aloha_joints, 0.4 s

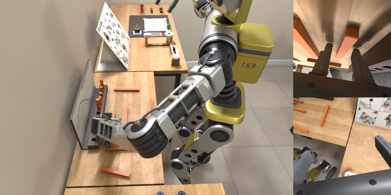R joints 40 64 11 129 -76 110 -172, 335 -279 377, 41 41 -82, 71 -70 1, 110. L joints 67 63 -103 89 -44 36 -88, 436 228 18, 16 -69 -71, 97 23 0, 34. Torso joints 441. Base. Camera 101 781 769, 21 -69 -69, -96 -29 0
[1.165, 1.095, -1.802, 1.556, -0.771, 0.631, -1.533, 0.31, 0.706, 1.111, 0.199, 2.249, -1.321, 1.916, -3.011, 1.00, 0.441, 0.000, 0.000, 0.000]

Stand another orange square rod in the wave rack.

[1.154, 1.096, -1.792, 1.552, -0.758, 0.634, -1.550, 0.00, 0.706, 1.111, 0.199, 2.249, -1.321, 1.915, -3.011, 1.00, 0.441, 0.000, 0.000, 0.000]
